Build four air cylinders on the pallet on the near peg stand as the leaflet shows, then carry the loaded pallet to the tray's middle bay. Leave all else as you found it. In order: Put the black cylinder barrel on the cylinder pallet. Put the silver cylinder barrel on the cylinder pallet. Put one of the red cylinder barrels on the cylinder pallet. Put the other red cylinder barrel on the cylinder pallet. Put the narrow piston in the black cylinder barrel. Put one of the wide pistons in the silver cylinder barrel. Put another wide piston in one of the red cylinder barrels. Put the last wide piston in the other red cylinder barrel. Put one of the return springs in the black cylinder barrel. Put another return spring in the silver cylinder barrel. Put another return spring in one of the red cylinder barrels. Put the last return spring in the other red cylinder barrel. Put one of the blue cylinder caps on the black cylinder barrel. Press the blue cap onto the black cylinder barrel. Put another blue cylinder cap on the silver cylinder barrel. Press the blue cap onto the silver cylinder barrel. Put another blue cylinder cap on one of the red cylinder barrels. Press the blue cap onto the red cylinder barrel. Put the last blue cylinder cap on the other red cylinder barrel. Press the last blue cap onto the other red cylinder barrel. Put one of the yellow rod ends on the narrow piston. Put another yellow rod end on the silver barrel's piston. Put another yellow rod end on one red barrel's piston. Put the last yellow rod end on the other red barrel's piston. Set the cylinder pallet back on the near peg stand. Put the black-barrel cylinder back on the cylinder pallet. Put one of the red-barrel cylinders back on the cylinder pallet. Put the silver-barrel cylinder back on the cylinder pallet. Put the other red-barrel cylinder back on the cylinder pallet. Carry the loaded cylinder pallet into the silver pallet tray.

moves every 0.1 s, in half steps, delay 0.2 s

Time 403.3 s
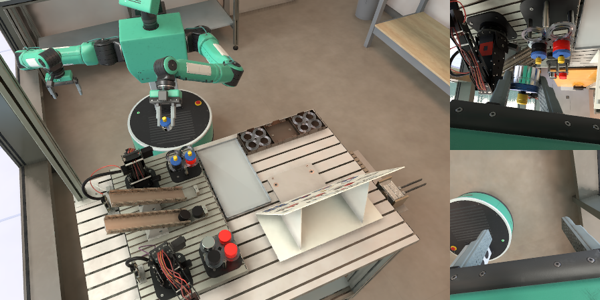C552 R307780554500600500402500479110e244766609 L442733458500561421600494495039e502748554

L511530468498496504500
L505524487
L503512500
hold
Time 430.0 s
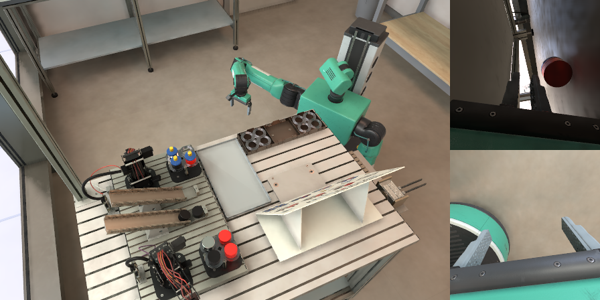C552 R517856604500600500421500562110e519842687 L579967416420500440523592469017e687935508

L499498499476500484500
L500498500478500485503e497500500
L499500501479500484500
L500500500479500484503e502498496
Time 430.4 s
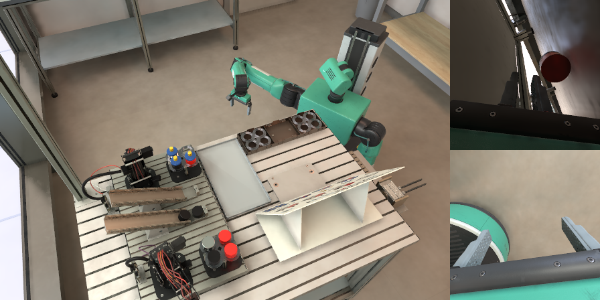C552 R517856604500600500421500562110e519842687 L579967416420500440535581452023e686935508

L500500500478500485500
L499500499476500484504e497500497
L497500500476500484500
L500500500479498484504e499500499
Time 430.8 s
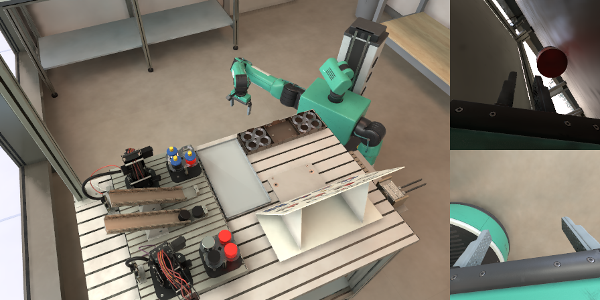C552 R517856604500600500421500562110e519842687 L579968416420500440544567440030e686935508

L500502500479498484500
L500502500478500485505
L499502499478500485500e497500497
L499502499478500482505
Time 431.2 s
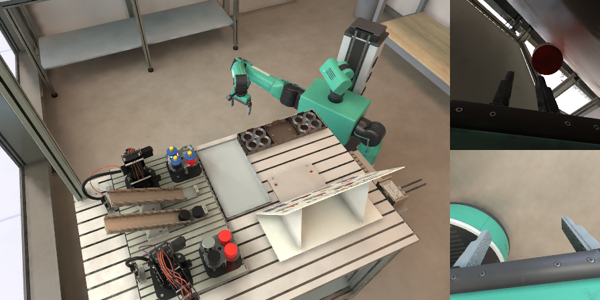C552 R517856604500600500421500562110e519842687 L578968416420500439552550431039e685935508

L500500500478500482500
L500500500478500485506e499498499
L500502500478500485500
L501502499478500485506e499498496
